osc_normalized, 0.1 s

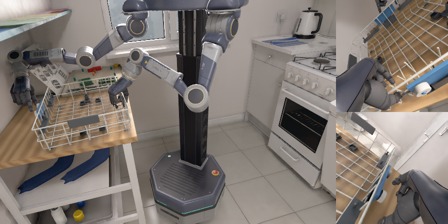R 537 -506 917, 7 17 -98, 63 76 17, 58, tips 15 -1 125, 17 98 126, 5 46 94, -11 45 97, -23 49 97. L 332 -163 897, 0 0 -100, -76 65 0, 10, tips 15 -29 124, 15 -64 125, 6 -43 75, -10 -40 66, -21 -39 59. Base. Camera 924 474 1328, -73 -47 -50, -51 86 -6

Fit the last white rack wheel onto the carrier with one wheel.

[0.000, 0.000, 0.000, 0.000, 0.000, 0.000, -0.45, 0.000, 0.000, 0.000, 0.000, 0.000, 0.000, -0.002, -0.001, 0.008, 0.002, 0.003, -0.014, -0.001, 0.001, -0.023, 0.000, 0.000, 0.000, 0.000, 0.000, 0.000, 0.81, 0.000, 0.000, 0.000, 0.000, 0.000, 0.000, 0.000, 0.000, 0.000, 0.000, 0.000, 0.000, 0.000, 0.000, 0.000, 0.000, 0.000, 0.000]
